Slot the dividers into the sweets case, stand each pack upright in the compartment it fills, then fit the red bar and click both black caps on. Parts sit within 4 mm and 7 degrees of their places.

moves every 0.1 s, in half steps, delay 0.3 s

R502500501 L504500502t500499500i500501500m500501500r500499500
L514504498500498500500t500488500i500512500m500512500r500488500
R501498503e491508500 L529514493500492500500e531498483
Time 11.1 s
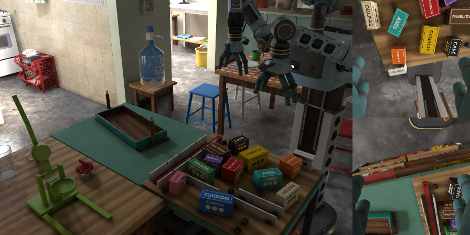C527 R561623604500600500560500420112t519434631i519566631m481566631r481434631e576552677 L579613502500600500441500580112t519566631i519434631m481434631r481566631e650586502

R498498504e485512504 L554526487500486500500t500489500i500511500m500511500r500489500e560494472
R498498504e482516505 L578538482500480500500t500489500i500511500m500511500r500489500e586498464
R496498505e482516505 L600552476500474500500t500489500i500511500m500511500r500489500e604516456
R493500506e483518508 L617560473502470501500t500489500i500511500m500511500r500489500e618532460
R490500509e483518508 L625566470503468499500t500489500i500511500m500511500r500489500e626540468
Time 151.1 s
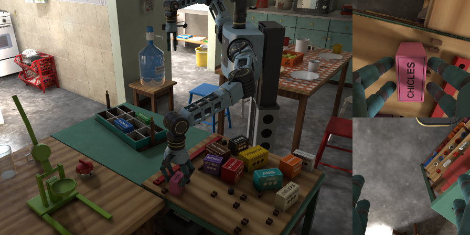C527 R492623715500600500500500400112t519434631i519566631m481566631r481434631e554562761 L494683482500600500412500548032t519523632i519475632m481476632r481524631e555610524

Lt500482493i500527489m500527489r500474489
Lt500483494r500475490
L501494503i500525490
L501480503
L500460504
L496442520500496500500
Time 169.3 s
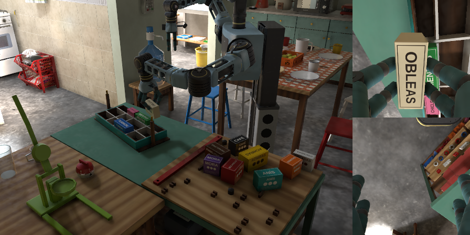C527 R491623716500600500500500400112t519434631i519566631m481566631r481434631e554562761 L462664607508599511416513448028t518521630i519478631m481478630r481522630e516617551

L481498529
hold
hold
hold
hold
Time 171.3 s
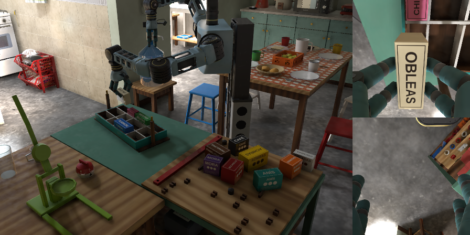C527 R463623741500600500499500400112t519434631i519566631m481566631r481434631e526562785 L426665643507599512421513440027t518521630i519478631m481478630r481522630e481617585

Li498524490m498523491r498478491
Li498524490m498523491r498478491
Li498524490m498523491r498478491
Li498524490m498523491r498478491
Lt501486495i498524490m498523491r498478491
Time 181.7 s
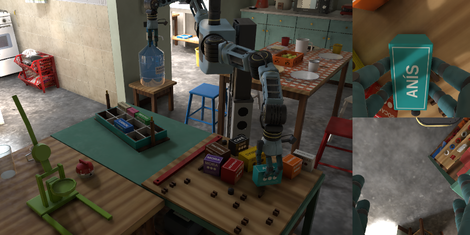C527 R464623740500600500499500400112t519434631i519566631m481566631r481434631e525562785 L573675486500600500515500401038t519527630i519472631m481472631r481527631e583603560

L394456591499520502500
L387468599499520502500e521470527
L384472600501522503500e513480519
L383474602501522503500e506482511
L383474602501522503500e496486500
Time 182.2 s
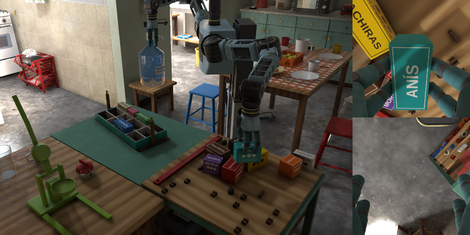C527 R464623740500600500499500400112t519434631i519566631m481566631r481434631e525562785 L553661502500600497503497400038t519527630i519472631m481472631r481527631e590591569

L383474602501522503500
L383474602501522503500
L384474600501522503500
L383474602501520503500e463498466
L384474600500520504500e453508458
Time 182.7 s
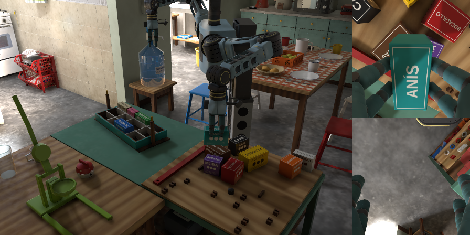C527 R464623740500600500499500400112t519434631i519566631m481566631r481434631e525562785 L527655524499600496486496401038t519527630i519472631m481472631r481527631e589587569

L383476602500522504500
L384474600500522504500
L384474600501522503500
L384474600501522503500
L383478602501522503500e380536445
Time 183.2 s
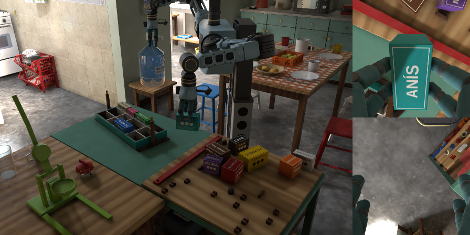C527 R464623740500600500499500400112t519434631i519566631m481566631r481434631e525562785 L499649547497600495469495405038t519527630i519472631m481472631r481527631e578587560

L383484602502522505500e368552453
L383490602502522505500
L383496602500522504500
L385504602500522504500
L385514602500520504500
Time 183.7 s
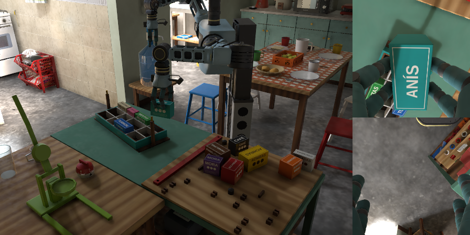C527 R463623740500600500499500400112t519434631i519566631m481566631r481434631e526562785 L475646566495600496456494411038t519527630i519472631m481472631r481527631e551596548

L386524601500520504500
L388532600500520504500
L388536600498522504500
L389538598498522504500
L389538598498522505500
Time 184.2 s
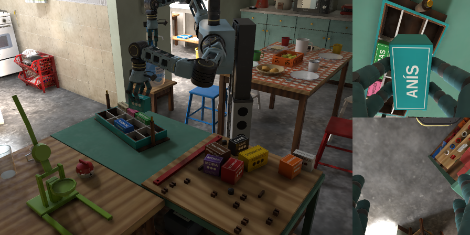C527 R463623740500600500499500400112t519434631i519566631m481566631r481434631e526562785 L449650588493600497442494419038t519527630i519472631m481472631r481527631e517611552

L387536597499520506500
L390536596499520506500
L394534593499520506500
L401536585499520506500
L417540570499516506500
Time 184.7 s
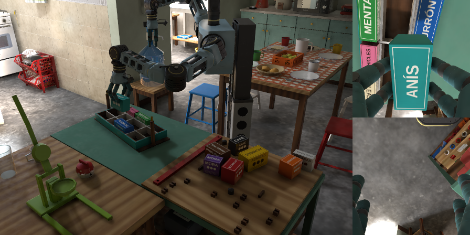C527 R463623740500600500499500400112t519434631i519566631m481566631r481434631e526562785 L423658609492600498430493429038t519527630i519472631m481472631r481527631e491619571

L435544554499512506500
L460546532
L480544515t499485497m500526491
L495530502498502504500
hold
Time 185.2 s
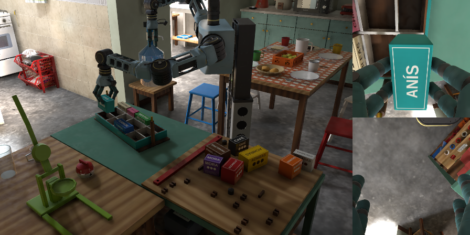C527 R463623740500600500499500400112t519434631i519566631m481566631r481434631e526562785 L405668624490600499423492437038t519527630i519472631m481472631r481527631e479620591

hold
hold
hold
hold
hold
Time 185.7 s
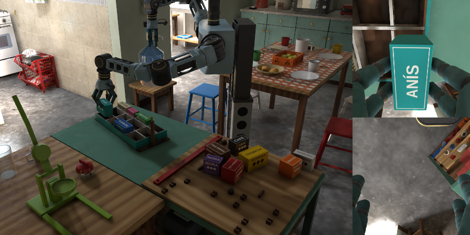C527 R464623740500600500499500400112t519434631i519566631m481566631r481434631e526562785 L404672625489599498422490438038t518527631i519472631m481472631r481527631e479621592

L502498496
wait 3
L504504500
L507510499
L507514499
L505514498
L510510498
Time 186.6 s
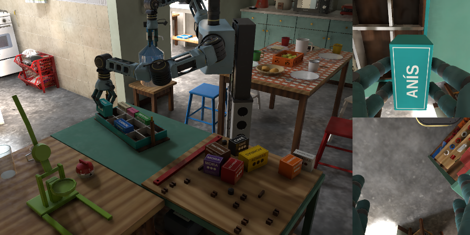C527 R464623740500600500499500400112t519434631i519566631m481566631r481434631e526562785 L404672625489599498422490438038t518527631i519472631m481472631r481527631e480622591

L512508499
L510510498500500496500
L501516498500500489500
L494524499501500483500
L489530500502500481500
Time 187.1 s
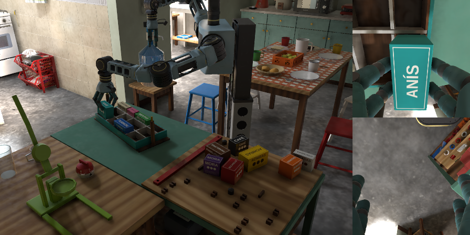C527 R463623740500600500499500400112t519434631i519566631m481566631r481434631e526562785 L406675624489599498422490438038t518527631i519472631m481472631r481527631e480623590

L492530499
L496526498501500494500
L503522499
L503518499
L503510499
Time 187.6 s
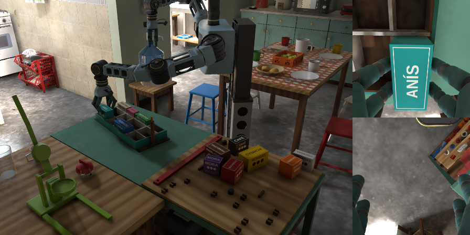C527 R463623740500600500499500400112t519434631i519566631m481566631r481434631e526562785 L404681624500600500422500438038t518527631i519472631m481472631r481527631e477622600

L503504499499500502500
hold
hold
hold
Lt500492499i500514497m500513497r500487497
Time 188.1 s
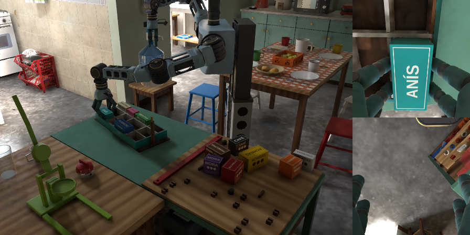C527 R464623740500600500499500400112t519434631i519566631m481566631r481434631e526562785 L404684624500600499422500438038t518527631i519473631m481472631r481527631e477623601

L503500499t500499500i500499500m500500501r500500501
Lt500502500i500498500m500498500r500502500
L503496499t500504500i500496500m500496500r500504500
L506480496t500505500i500495500m500495500r500505500
L510460491t500505500i500495500m500495500r500505500
L527446479t500503500i500497500m500497500
L545444463500502500500i500499500m500499500r500502500
L570452439501504498500
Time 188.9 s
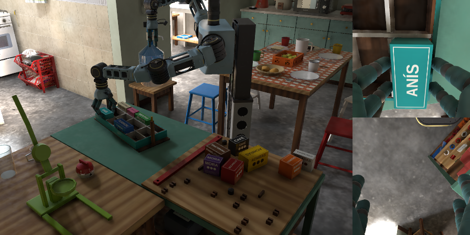C527 R463623740500600500499500400112t519434631i519566631m481566631r481434631e526562785 L404681624500600499422500438050t518533631i519467631m481467631r481532631e477622599

L592460420501504498500
L607464405501504498500
L616466400501506498500
L619466399502506496500
L619468399502506496500
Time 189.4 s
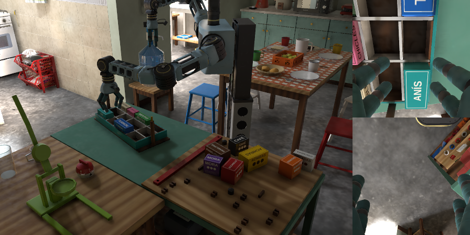C527 R463623740500600500499500400112t519434631i519566631m481566631r481434631e526562785 L419671611499600499420498440052t518534631i519466631m481466631r481534631e488623576

L616466400
L616466400500504496500
L616466400500506496500
L616466400
L618464401502506496500
